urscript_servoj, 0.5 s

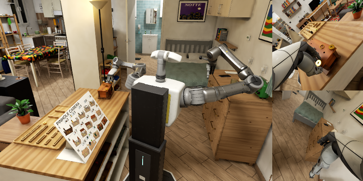R joints 76 71 -31 111 -102 102 -129, 546 -238 327, 0 0 -100, 100 0 0, 104, tips 9 -10 133, 25 112 135, 7 113 135, -11 113 131. L joints 84 30 112 60 -125 -97 106, 419 698 119, 0 0 -100, 100 3 0, 28, tips 15 -29 134, 26 -72 135, 7 -73 135, -11 -43 71. Torso joints 696. Base. Camera -930 -368 808, 79 44 -42, 49 -87 0
servoj([1.3237, 1.2376, -0.5357, 1.9406, -1.7821, 1.7797, -2.2441]) # right
rq_move(0) # right
set_thumb([0.009, -0.010, 0.133]) # right
set_index([0.025, 0.112, 0.135]) # right
set_middle([0.007, 0.113, 0.135]) # right
set_ring([-0.011, 0.113, 0.131]) # right
servoj([1.4642, 0.5296, 1.9462, 1.0460, -2.1894, -1.6937, 1.8587]) # left
rq_move(187) # left
set_thumb([0.015, -0.029, 0.134]) # left
set_index([0.026, -0.072, 0.135]) # left
set_middle([0.007, -0.073, 0.135]) # left
set_ring([-0.011, -0.043, 0.071]) # left
set_torso([0.696])
set_base([0.000, 0.000, 0.0000])

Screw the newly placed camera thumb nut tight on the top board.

servoj([1.4670, 0.5142, 1.9407, 1.0718, -2.1884, -1.6626, 1.7969]) # left
rq_move(246) # left
set_thumb([0.016, -0.036, 0.134]) # left
set_index([0.026, -0.063, 0.135]) # left
set_middle([0.007, -0.066, 0.135]) # left
set_ring([-0.011, -0.043, 0.070]) # left
set_base([0.000, 0.000, 0.0002])
